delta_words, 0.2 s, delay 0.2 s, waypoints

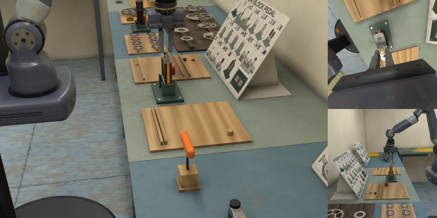R 0 441 1234, 0 100 0, 99 0 16, 16. Base. Camera 1456, -1 47 88, 100 2 0

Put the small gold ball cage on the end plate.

R down 4 close 3 B500500500
